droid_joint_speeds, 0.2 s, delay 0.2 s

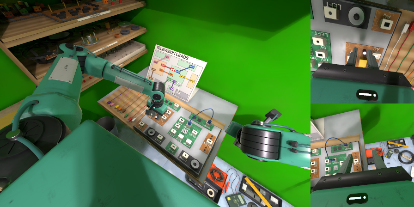R joints 95 35 -109 136 44 -90 -68, 495 -123 250, 63 -7 -77, -10 -99 0, 55. L joints 84 53 -113 114 76 -68 58, 480 261 82, -4 1 -100, 11 99 1, 27. Torso joints 759. Base. Head 32 50. Camera 121 41 706, 54 34 -77, 53 -85 0

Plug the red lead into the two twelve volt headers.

[-0.01, 0.00, -0.01, 0.00, -0.02, 0.00, 0.00, 0.50, -0.05, 0.04, -0.12, -0.73, 0.76, -0.74, -0.92, 0.78, 0.006, 0.000, 0.000, 0.00, 0.00, 0.00]
